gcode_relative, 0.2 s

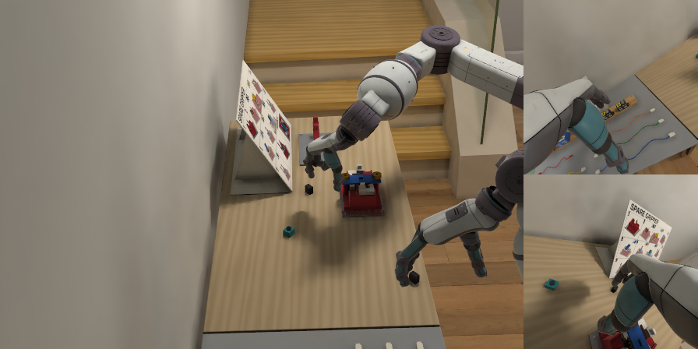R 804 -246 119, -1 0 -100, 71 -71 0, 52, tips 21 9 153, 21 108 155, 9 55 93. L 614 432 350, 0 0 -100, -100 0 0, 119, tips 21 14 152, 30 -130 154, 6 -130 154. Base. Camera 873 1467 1257, 5 -84 -54, -100 -2 -7

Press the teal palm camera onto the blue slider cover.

T1 G91 G1 X35.1 Y31.5 Z-9.9 A-0.1 B-0.1 C2.6 S38.1
T1 M100 (thumb) -0.2 6.1 0.0
T1 M100 (index) -0.1 -7.2 0.0
